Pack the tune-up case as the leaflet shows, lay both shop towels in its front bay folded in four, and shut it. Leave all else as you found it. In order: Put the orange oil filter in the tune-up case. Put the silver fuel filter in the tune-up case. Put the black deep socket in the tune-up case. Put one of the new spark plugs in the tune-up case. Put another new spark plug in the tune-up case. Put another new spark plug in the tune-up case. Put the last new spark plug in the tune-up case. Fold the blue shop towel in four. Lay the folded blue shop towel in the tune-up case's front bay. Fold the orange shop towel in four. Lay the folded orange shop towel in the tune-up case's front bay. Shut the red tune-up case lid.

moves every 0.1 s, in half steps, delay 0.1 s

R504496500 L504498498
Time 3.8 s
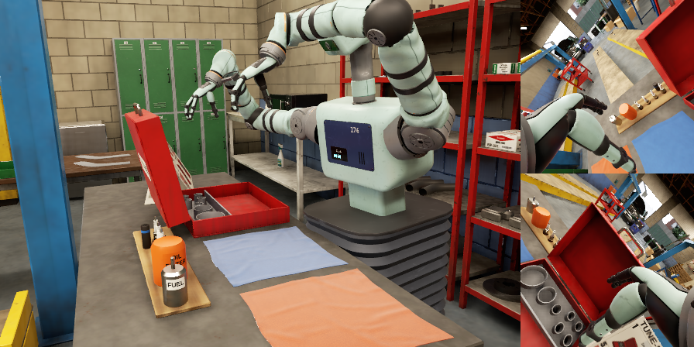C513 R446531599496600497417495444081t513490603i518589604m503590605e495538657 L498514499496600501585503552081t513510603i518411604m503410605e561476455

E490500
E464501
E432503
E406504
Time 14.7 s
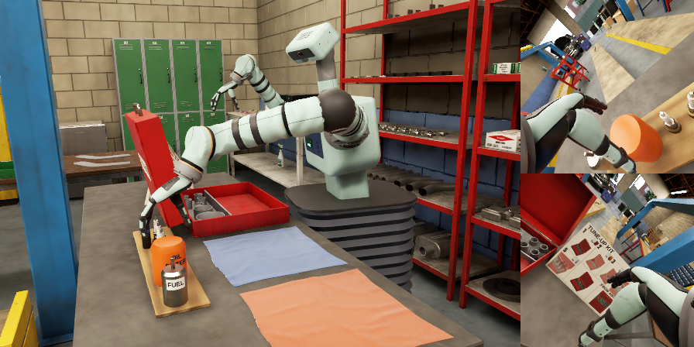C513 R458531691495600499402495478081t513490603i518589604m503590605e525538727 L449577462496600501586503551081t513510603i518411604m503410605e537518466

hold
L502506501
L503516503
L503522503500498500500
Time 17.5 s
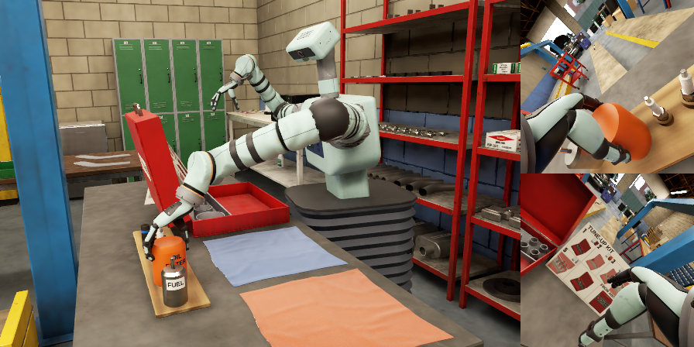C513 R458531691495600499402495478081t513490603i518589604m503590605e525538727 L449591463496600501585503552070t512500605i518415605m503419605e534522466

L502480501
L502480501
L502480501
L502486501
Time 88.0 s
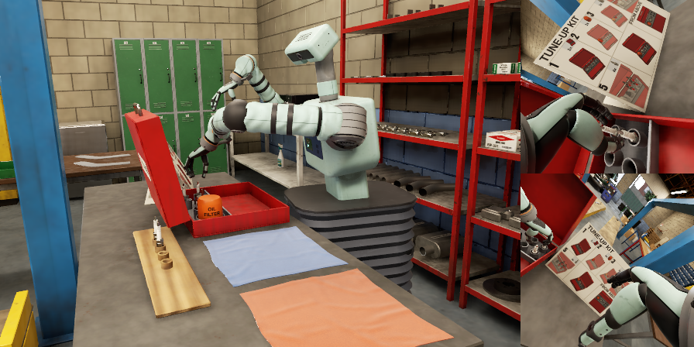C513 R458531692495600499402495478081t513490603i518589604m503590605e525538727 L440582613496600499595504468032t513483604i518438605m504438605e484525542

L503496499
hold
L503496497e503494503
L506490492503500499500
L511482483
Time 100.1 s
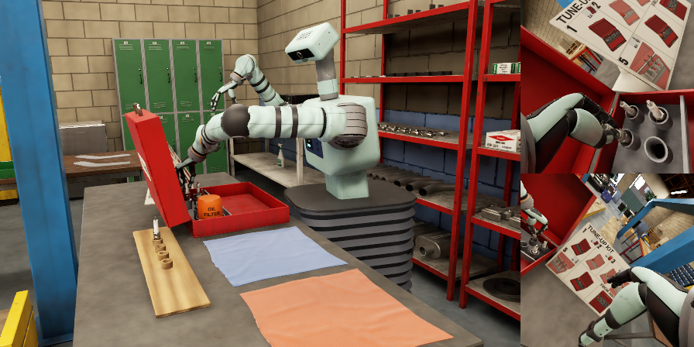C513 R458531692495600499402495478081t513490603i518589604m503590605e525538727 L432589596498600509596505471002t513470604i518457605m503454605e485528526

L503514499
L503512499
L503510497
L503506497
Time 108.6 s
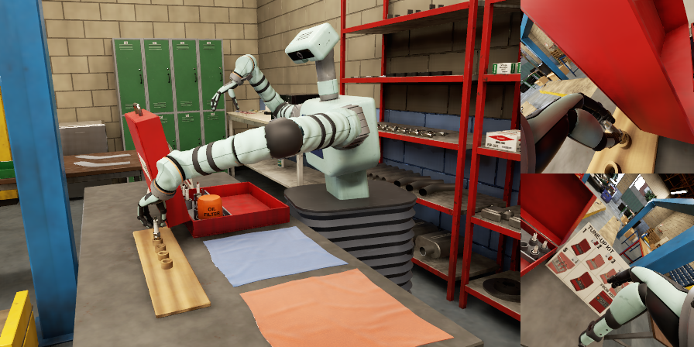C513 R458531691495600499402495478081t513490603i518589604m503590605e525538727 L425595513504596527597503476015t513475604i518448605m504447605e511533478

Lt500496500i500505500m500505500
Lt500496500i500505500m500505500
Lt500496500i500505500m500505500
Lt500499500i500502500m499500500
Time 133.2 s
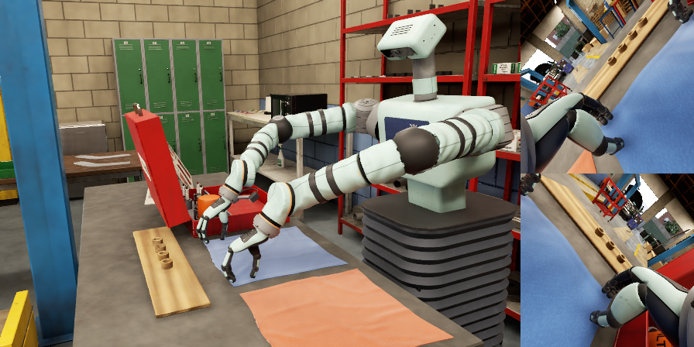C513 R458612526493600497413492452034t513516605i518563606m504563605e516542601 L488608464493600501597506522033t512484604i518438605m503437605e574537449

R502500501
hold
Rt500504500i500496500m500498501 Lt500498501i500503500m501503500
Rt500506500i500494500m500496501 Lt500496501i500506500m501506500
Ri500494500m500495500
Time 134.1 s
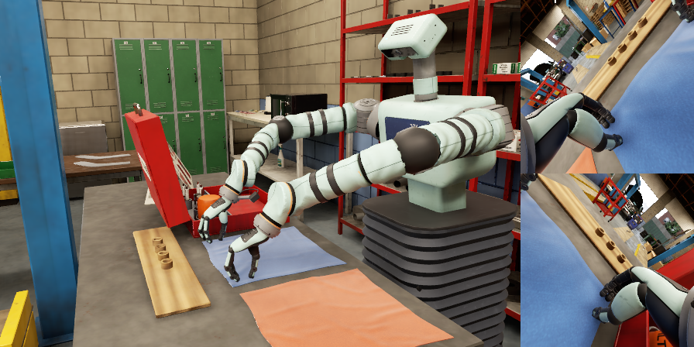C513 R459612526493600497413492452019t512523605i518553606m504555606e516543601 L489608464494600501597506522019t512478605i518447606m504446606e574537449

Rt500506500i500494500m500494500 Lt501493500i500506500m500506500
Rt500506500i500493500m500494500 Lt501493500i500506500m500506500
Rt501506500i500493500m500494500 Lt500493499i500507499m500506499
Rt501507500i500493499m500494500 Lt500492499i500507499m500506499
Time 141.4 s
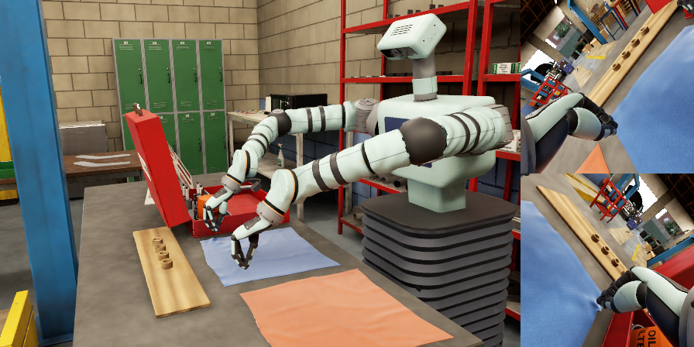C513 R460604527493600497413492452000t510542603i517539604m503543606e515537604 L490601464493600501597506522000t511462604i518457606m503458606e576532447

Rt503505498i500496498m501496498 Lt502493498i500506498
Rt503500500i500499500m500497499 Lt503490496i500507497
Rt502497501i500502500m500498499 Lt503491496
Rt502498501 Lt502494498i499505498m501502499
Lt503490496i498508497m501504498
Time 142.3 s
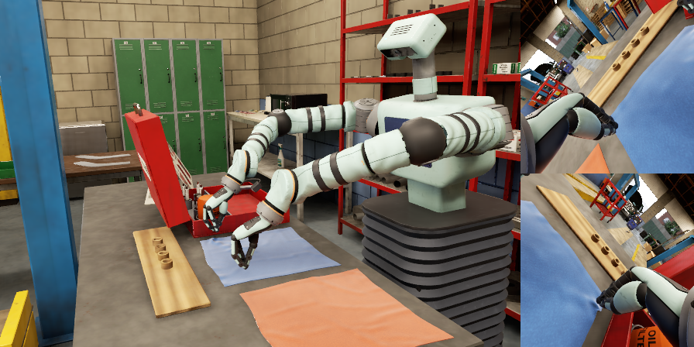C513 R460604527493600497413492452000t510541603i518539604m503543606e515537604 L490601464493600501597506522000t511461604i518459605m503458605e576532447

Rt503505499i499497499m501496498
Rt503507497i499495498m501495497 Lt503494498i500504499m501502499
Rt504510496i499493497m500494497 Lt503490497i499506498m501503499
Rt503504499i500497499m500496498 Lt503489496m501504498
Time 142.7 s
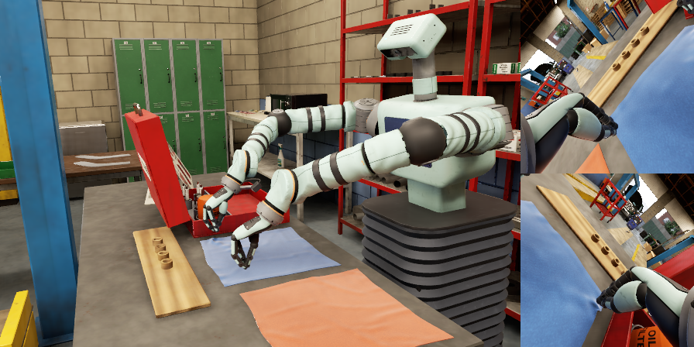C513 R460604527493600497413492452000t511542603i517539604m504543606e515537604 L490601464493600501597506522000t511463604i518459605m503458605e576532447

Lt503491497m500503498
Rt503503499 Lt503493498i500505498m500503498
Rt503499500i500499500m500497499
Rt502497501i500501500m500498499 Lm500503499
Lt503494498i499503499m500502499
Rt502499501 Lt502497499i500501500
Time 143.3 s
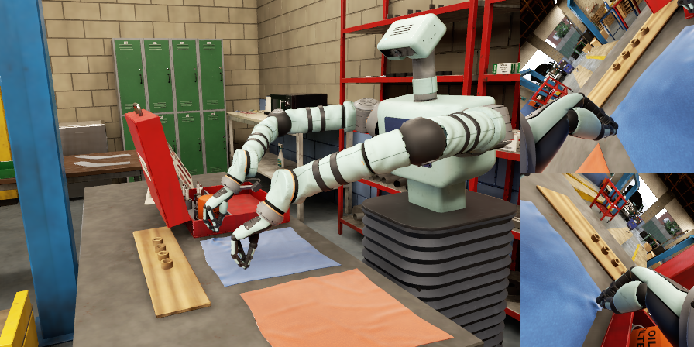C513 R460604527493600497413492452000t510541603i518539604m503543606e515537604 L490601464493600501597506522000t511462604i518460605m503458605e576532447

Rt502498501
Rt502497501i500503501m501499499 Lt502495498i500503499
Lt502495498
R501500502500502500500t502491502i501508502m500505500 L499498504500498500500t502501500i500497500m500496500
R499504502501506498500t502479503i501520503m500518501 L495502505501496498500t501518502i501483502m499481502
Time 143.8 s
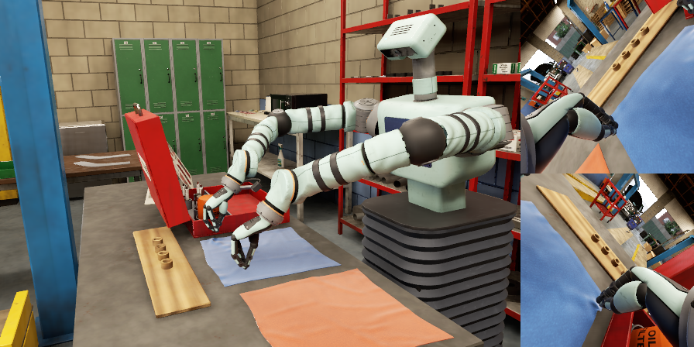C513 R460604527493600497413492452000t510540603i518540605m503543606e515537604 L490601464493600501597506523000t511462604i518458605m503458605e576532447

R499508502501506496500t502469502i501532501m500528500 L493504504501494498500t501532501i501470501m499471502
R500508500501506496500t502469500i501532500m500521499 L491504504501494498500t502527500i500472500m501473499
R500508500i499518498m500513499 L493504504501496498500t501520499i499482498m501484498
R501506502501502498500i499509498m500508499 L495506503501498498500i499490498m501493499
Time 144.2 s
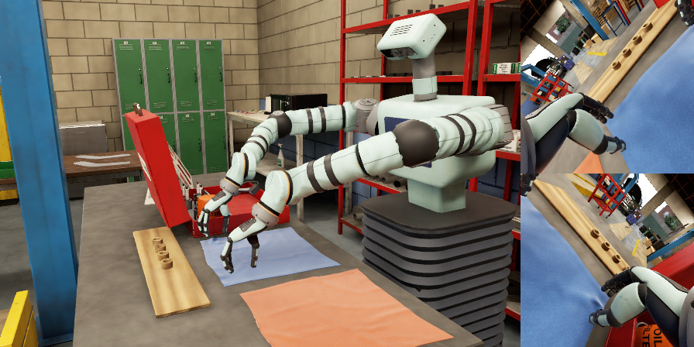C513 R460607527495600498410495456046t512511605i519570607m503568606e515538602 L488603465495600502596504526046t513489605i519432607m503430606e573533450

R502506501 L498508501501498498500m500497500
R502504501 L499506502
R504504501 L502506501
R504504501 L504506501
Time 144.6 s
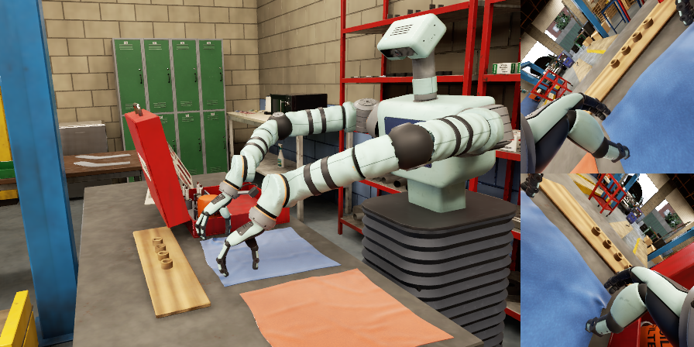C513 R459609527496600498410495456058t512505604i518575606m503574605e515540601 L487605466497600502596503528058t513496605i518425606m503425606e572535452

R502504501 L504506501
R502504501 L502506501
R504506501 L502506501
R504506501 L502506501
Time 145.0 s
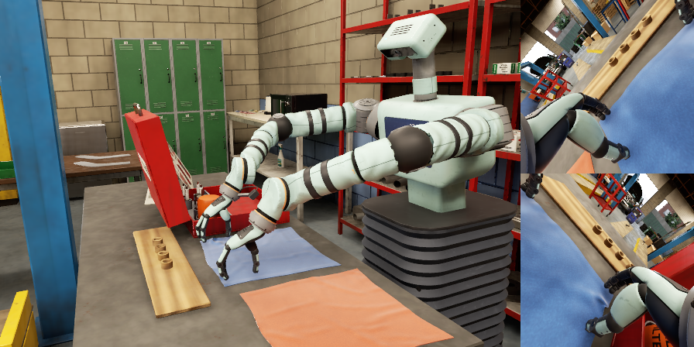C513 R459611527496600498410495456058t512504604i518575606m503575605e516541601 L487607465497600502596503527058t513496605i518425606m503425606e572536452

R502504501 L504506501
R502502501 L504504501
R504502501 L504504501
hold
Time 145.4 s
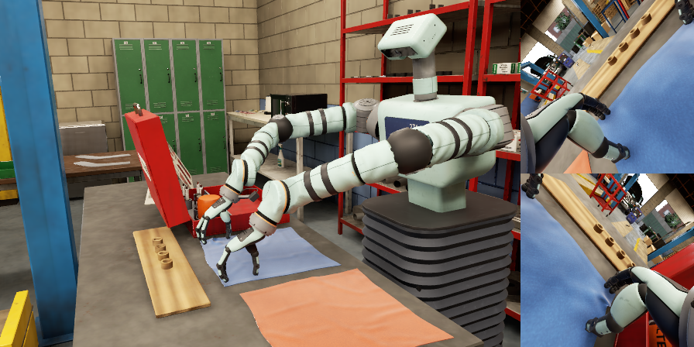C513 R460612527496600498410495456058t512504604i518575606m503575605e516542601 L487608466496600502596503528059t513496605i518425606m503425605e572538452

Lt500498500m500501500
Lt500493500i499504500m500503500
Rt500503500m501498500 Lt500486500i499508500m500505500
Rt500509500i500494499m500493500 Lt501478497i499514499m500509499
Rt500513500i500489499m500488500 Lt502474495i500518498m500511499
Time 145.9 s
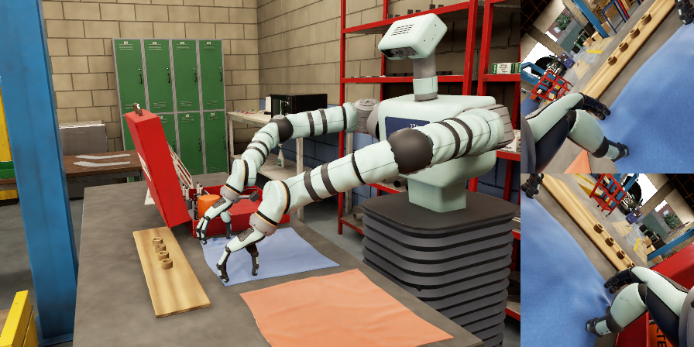C513 R460612527495600498410495456058t512505604i518575606m503575605e516542601 L487608466496600502596504528052t513492605i517427606m503427605e572538452

Rt500512500i500488500m500488500 Lt502475493i500519496m500513498
Rt500502500i500497500m500498500 Lt501482494i500517496m501513498
Rt501512498i499492499m500498499 Li500512497m500511498
Rt502521495i499486498m500495499 Lt500497500i500506499m500508500
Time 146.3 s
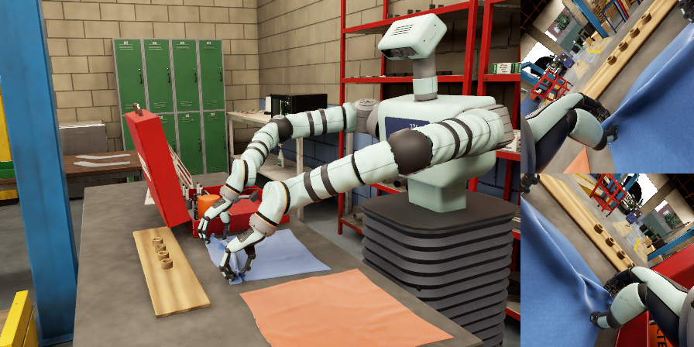C513 R460612527496600498410495456036t512516604i518565605m503564605e516542601 L487609466496600502596503528006t515464599i517448602m503442603e572538452

Rt503526492i499483496m500492498 Lt499503503i500501501m500503501
Rt502520493i500485497m500491499 Lt499506503i500499501
Rt501509497i500492498m500493499 Lt499506503i500499501m500500501
Rt499498502i500499501m500497501 Lt499506502i500498501
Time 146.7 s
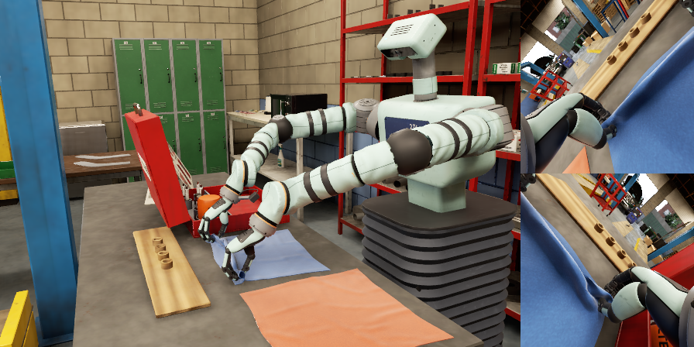C513 R460612527496600498410495456003t515538598i517550602m503557603e516542601 L487609466496600502596503528003t514465601i517451603m504448603e572538452

Rt499495503i500500501 Lt499505502i500497502m500500502
Rt499494503i500501501 Lt500505502
Rt499494503m500500501 Li500497501
Rt499495502i500502501 Lt500502501
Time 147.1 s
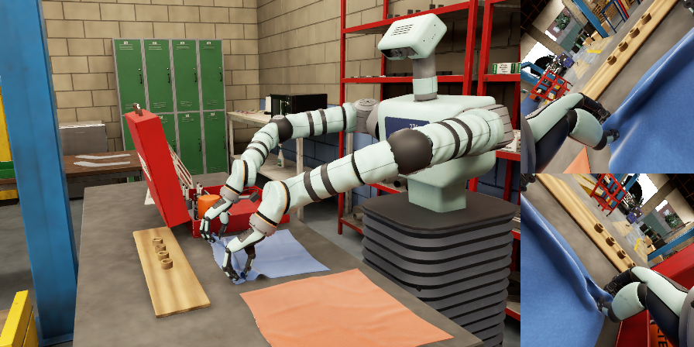C513 R460612527496600498410495456005t514534601i517550603m503554604e516542601 L487609466496600502596503528009t513471603i517449604m504448604e572538452

Rt499496502
Rt500497501i500502501
Rt500497501i500502501m500501501 Lt500502501
hold
Rm500500501 Lt500501500
Rt500505499i500498500m500498500 Lt500496499i500504500m500502500
Rt501512496i500493498m500496499 Lt501489496i500508498m500505499
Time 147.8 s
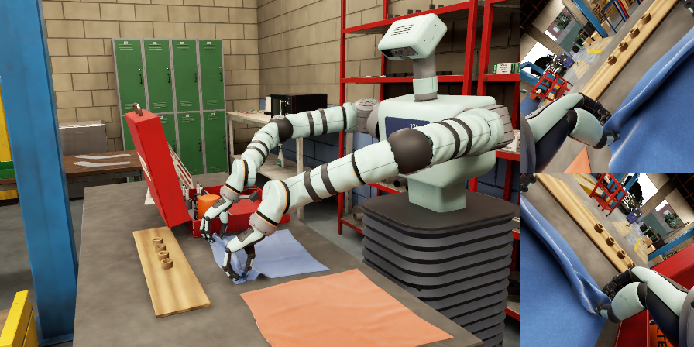C513 R460612527496600498410495456012t513528604i517552604m503554605e516542601 L487608466496600502596503528011t513471604i517447605m504448605e572538452

Rt502518493i500489496m500494498 Lt502483493i500512496m500507498
Rm500495498 Lt502485494i500510496
hold
Lm500502499
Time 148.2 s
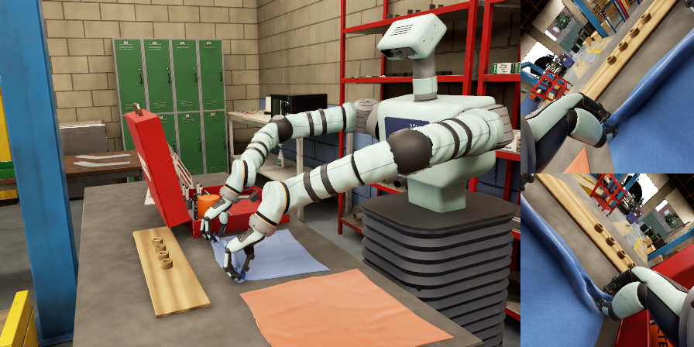C513 R460612527496600498410495456000t514536602i518548603m503549603e516542601 L487609466496600502596503528000t514465602i518453603m504454603e572538452

Ri499492497m500497499 Lt501488495i499509497m500502499
hold
Rt501512495 Lt501488495m500502500
Ri500491497 Li500510497
Lm500503499
Lt501487494
Ri500490497m501497500 Lt501486494i499510496
hold
R500498500t500505498i500497499m500503501 L500500500t500494498i499504498m500497501
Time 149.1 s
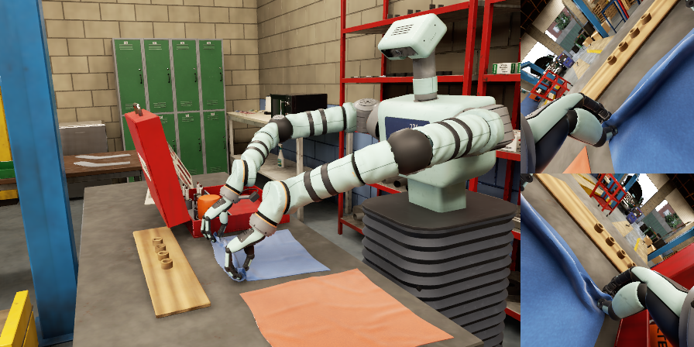C513 R460612527496600498410495456000t514536602i518548604m504548603e516542601 L487609466496600502596503528000t514464602i518453604m503456603e572538452

R496498499t499487503i500513502m500514502 L498500499t499513502i499488501m500486502
R493498496t499471503i499522502m500525502 L494500498t499529502i499476501m500471502
R491498495t499468502i500528501m500522501 L491498495t499533502i500475502
R489500495i500525499m500520500 L489500495t500526500i500474499m501479500
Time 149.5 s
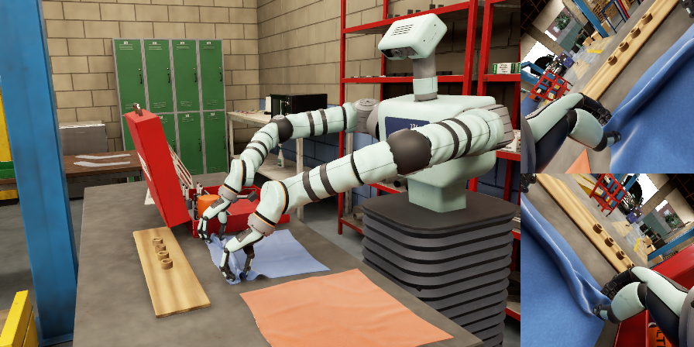C513 R458612527496600498410495456030t513519605i518560606m504564606e516542600 L486608465496600502596503528029t513480605i518439605m503438605e571538453

R487500494i500519497m500515498 L487500494t500513499i500481498m501483499
R487500494i500512497m500512498 L487500494t500504500i500486498m501487499
R489500495t500497500i499500500 L488500497i500498500m500490499
R491498495i500494502m500503500 L490498497t500498500i500504501
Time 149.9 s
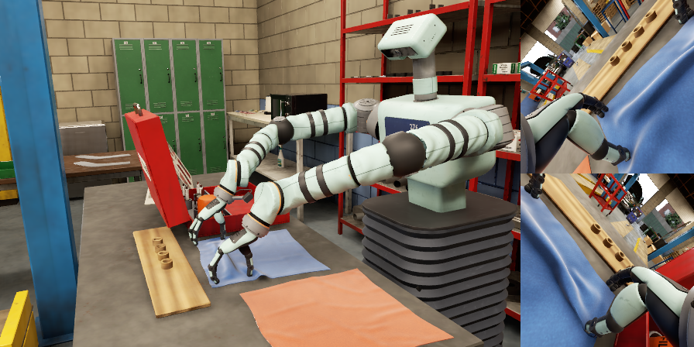C513 R455612526496600498410496456068t512502604i518583603m504581604e516543597 L483609464496600502596503527068t513498604i518416604m504419604e570540455

R492496498i500493502m500495502 L493496496t500493500i500509501m499503501
R496490499m500493502 L496492499t501486500i500512501m500509501
R501482498i500498500 L500484500t501480499i500514501m500512501
R504476501t500501500m500497500 L504476501t500505500i500499500m500504501
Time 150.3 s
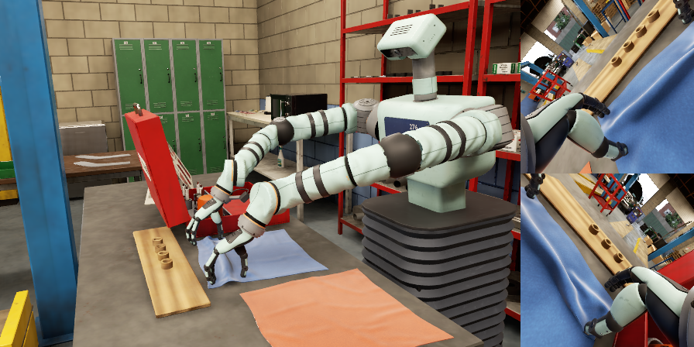C513 R453611525496600498410496456063t512502605i518576605m504578605e516543595 L481608463497600502596503527052t513490605i518427605m504422605e569541457

R506476502t500501500 L506474502i500495500
R506474502 L506472502
R508474500 L508472502e500482500
R518472501500498500500 L518472509
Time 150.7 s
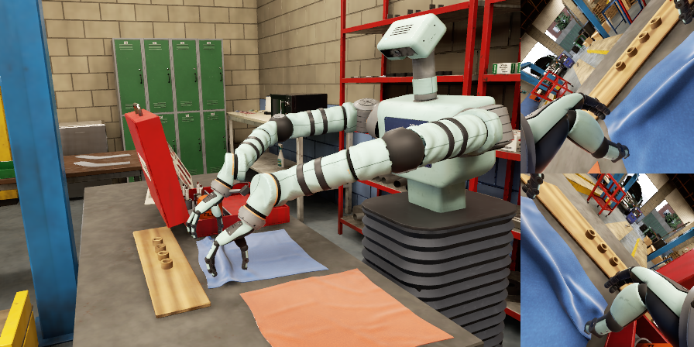C513 R454606525496600498410495456061t513503605i518576605m504576605e516541597 L481603463496600502596503527059t513496605i518425606m504424606e569538455

R533472501500496500500e497476512 L532472518
R542478499500496500500 L540476520
R544482500500496500500 L542484520
R539490501500496500500 L536490519
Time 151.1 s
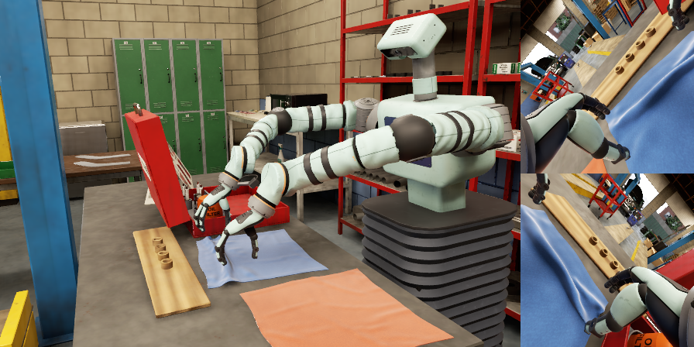C513 R461601524495600498411495454061t513503605i518576605m504576605e515535600 L488598467496600502596504528060t513497605i518424606m504424606e572531451

R529494500500496500500 L527496514
R516496501 L516498509
hold
R504498501
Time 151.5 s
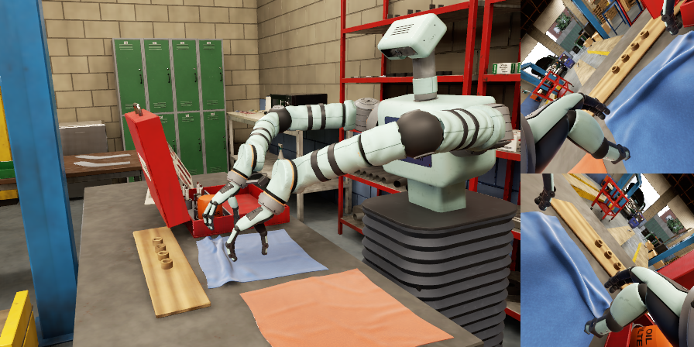C513 R466601524495600497412494452061t513503605i518576605m504576605e515534603 L493597469496600502596503528060t513497605i518424606m504424606e575529448

hold
Rt500501500i500498500m500498500 Lt500498500m500501500
R509498505500502500500i500499500m500499500 L508498502t500499500m500500499
R516498509500506500500t500508500i500495500m500497500 L515502506500498500500t500492500i500504500m500502499
R521502512500508500500t500503500i500498500m500497500 L520506510t500497500i500503500m500503500
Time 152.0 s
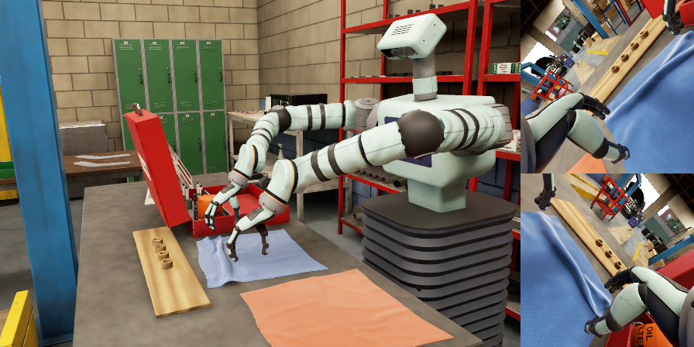C513 R467601525495600498412495453059t513503605i517574605m504575605e515534604 L493598470496600502596503528059t513496605i518424606m504425605e575528448

R528504512500508500500t500505500i500496500 L524506511t500495500m500502500
R528506512500510500500t500499500i501500500 L524508511500498500500t500501500
R525510513501510498500 L523512508i500501500m500501500
R523514513501508498500i500501500 L519516507
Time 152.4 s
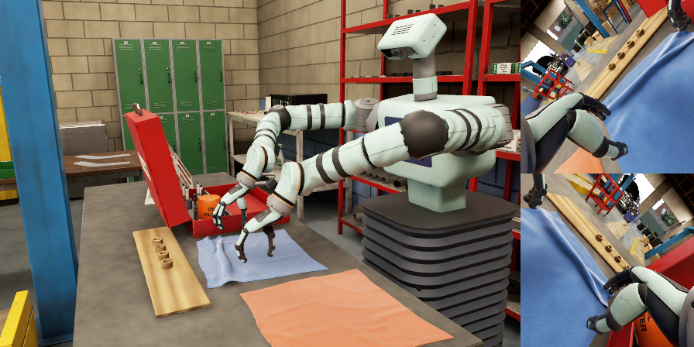C513 R472603528495600498409494460052t513508605i518571605m504572605e515534606 L498600472496600502596503529052t513492605i518427606m504427605e576529447

R520516510500508500500 L515518506
R515516506 L509514505
R511514505500502500500 L504510501
R505512504 L502508499e494504507
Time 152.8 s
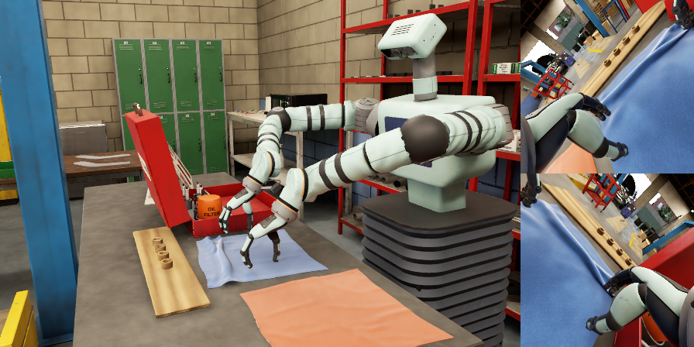C513 R476607530495600498407495464053t513507605i518572605m504572605e515535607 L500604473496600502596503529053t513493605i518428606m504428605e577531446

R502510501 L502508501
R502508501 L501506502
R502508501 L504506501
R502508501 L504506501
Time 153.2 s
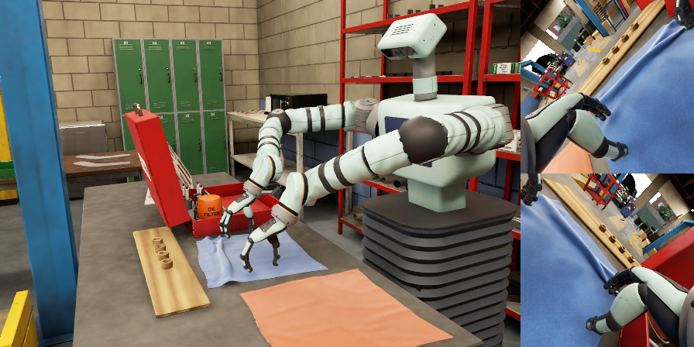C513 R476610530495600498407495464053t513507605i518572605m504572605e515537607 L500606473496600502596503529053t513493605i518428606m504428605e576531447

R502506501 L504506501
R502506501 L502506501
R504508501 L502506501
hold
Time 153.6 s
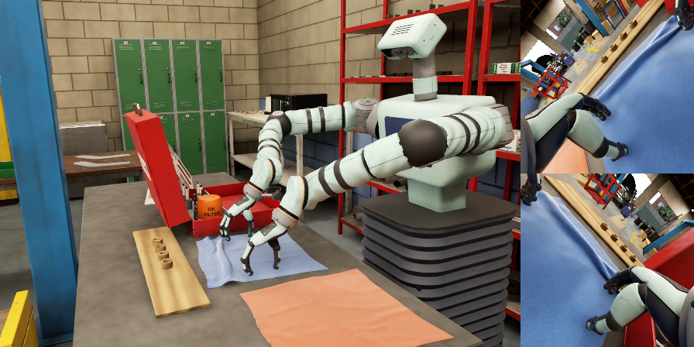C513 R476612530495600498407495464053t513507605i518572605m504572605e515539606 L500608473496600502596503529052t513493605i518428606m504428605e576533447

R502502501
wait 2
Rt500501500i500498500m500498501 Lt500499500m500502501
Rt500505500i500495500m500495500 Lt500496500i500504500m500505500
hold
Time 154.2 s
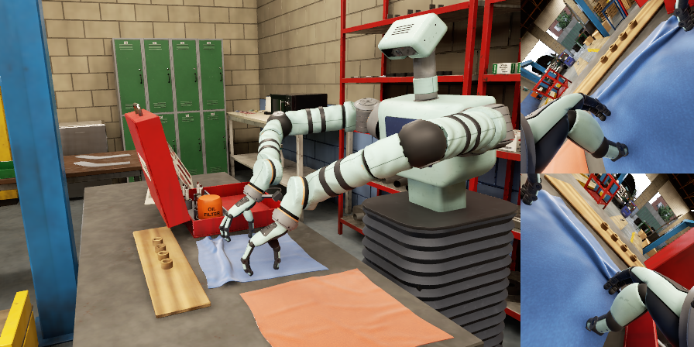C513 R476612530495600498407495464053t513506605i518571605m504572605e515539606 L500608473496600502596503529052t513493605i518428606m504428605e576533447

Ri500495500m500495500 L502502501t500496500i500504500m500505500
Rt500505500i500495500m500495500 Lt500496500i500504500m500505500
Ri500495500m500495500 Lt500496500i500505500m500505500
Rt500504500i500495500m500496500 Lt500496500i500505500m500505500
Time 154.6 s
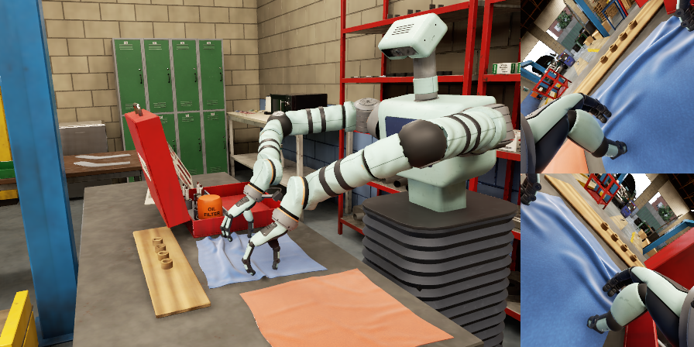C513 R476612530495600498407495464044t512509605i518566605m504566605e515539606 L500608473496600502596503529044t513490605i518432606m504434605e576533447

Rt500505500i500495500m500496500 Lt500496500i500505500m500505500
Ri500495500m500496500 Lt500496500i500505500m500505500
Rt500505500i500495500m500496500 Lt500495500i500506500m500505500
Rt500505500i500495500m500496500 Li500506500m500505500
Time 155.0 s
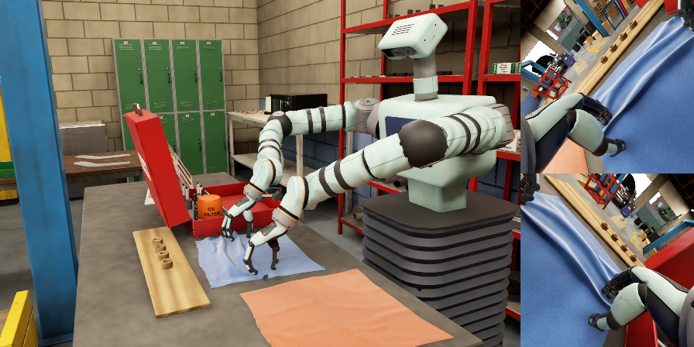C513 R476612530495600498407495464036t512512605i518561605m504561605e515539606 L500608473496600502596503529036t513486605i517436606m504440605e576533447

Rt501505500i500495500m500496500 Lt500495500i500506500m500505500
Rt501506500i500495500m500496501 Lt500495500i500506500m500505500
Rt500506500i500495500m500496501 Lt500495500i500506500m500505500
Rt500506500i500495500m500495500 Lt500495500i500507500m500505500
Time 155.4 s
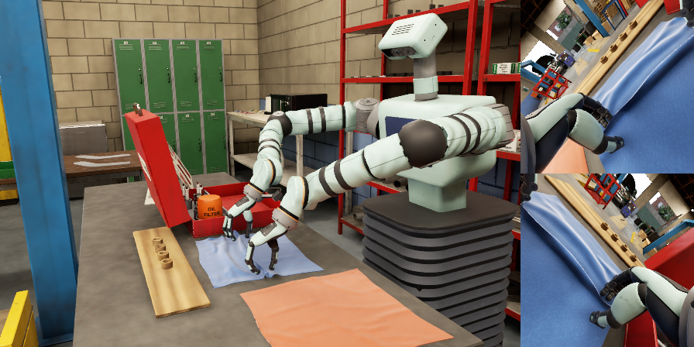C513 R476612530495600498407495464027t512516605i518555605m504556605e515539606 L500608473496600502596503529025t513482605i517442606m504446605e576533447

Rt500506500i500494500m500495500 Lt500494500i500507500m500505500
Rt500506500i500494500m500495500 Lt500494500i500507500m500505500
Rt500507500i500494500m500495500 Lt500494500i500507500m500505500
Rt500507500i500494500m500495500 Lt500494500i500507500m500505500
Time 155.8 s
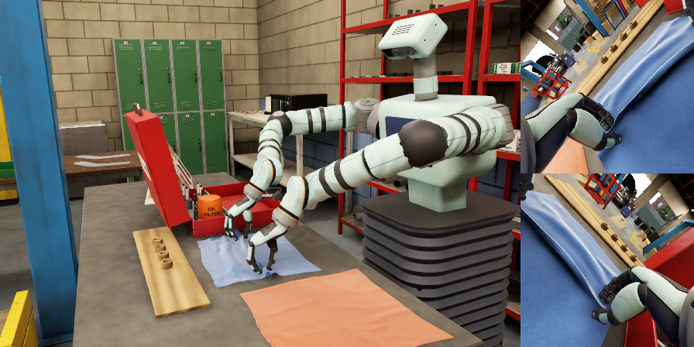C513 R476612530495600498407495464016t512521605i518549606m504550605e515539606 L500608473496600502596503529013t513476605i517449606m504452605e576533447

Rt500507500i500494500m500495500 Lt500494500i500508499m500505500
Rt500508499i500493499m500495500 Lt500493499i500509498m500505500
Rt501508499i500493498m500495500 Lt500493500i500509498m500506500
Rt501505499m500495500 Lt500493499m500505499
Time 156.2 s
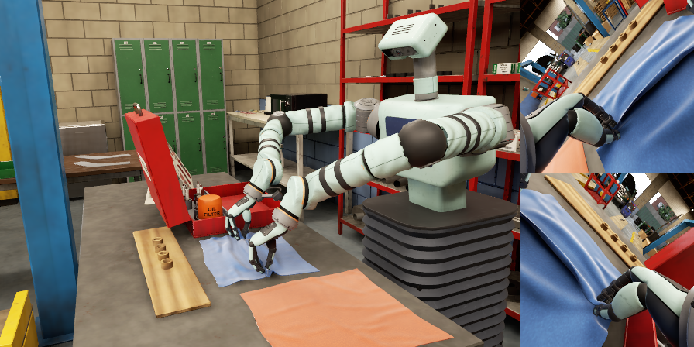C513 R476612530495600498407495464005t512527605i518543606m504544605e515539606 L500608473496600502596503529001t513471605i518457606m504458606e576533447

Rt500502500m500495500 Lt500496499i500502499m500501499
Rt500505499i500498500m500500499 Lt500490497i499505498m500504498
Rt501510497i499496498m500499498 Lt501486496i499507497m500505498
Rt501514496i499493497m500498498 Lt501486495i499507497
